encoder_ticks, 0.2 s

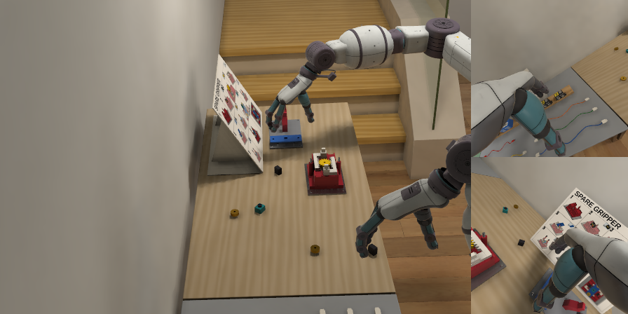R joints 145 74 -108 94 97 -53 -1, 789 -492 117, 1 3 -100, 94 33 2, 119, tips 22 -14 152, 34 130 154, 9 130 154. L joints 99 64 -12 116 74 -114 32, 614 432 350, 0 0 -100, -100 0 0, 119, tips 21 14 152, 30 -130 154, 6 -130 154. Torso joints 279. Base. Camera 872 1467 1257, 5 -84 -54, -100 -2 -7
3703,2894,823,3114,3152,1449,2037,119,22,-14,152,34,130,154,9,130,154,3169,2773,1915,3372,2895,752,2408,119,21,14,152,30,-130,154,6,-130,154,279,0,0,2048

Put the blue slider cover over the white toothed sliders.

3711,2892,773,3109,3033,1478,2212,119,22,-14,152,34,130,154,9,131,154,3168,2774,1915,3372,2895,752,2407,119,21,14,152,30,-130,154,6,-130,154,279,0,0,2048
